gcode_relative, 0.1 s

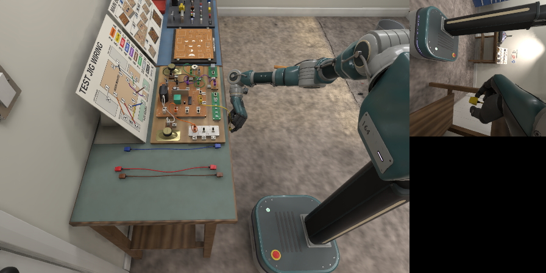R 352 -360 659, 54 48 -69, -63 77 5, 10, tips 15 29 124, 15 65 125, 7 43 74, -10 41 65, -21 39 60. Base. Camera 498 308 1550, -3 -57 -82, -100 3 1

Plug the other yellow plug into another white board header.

G91 G1 X0.0 Y0.0 Z0.0 A0.0 B0.0 C0.0 S9.9
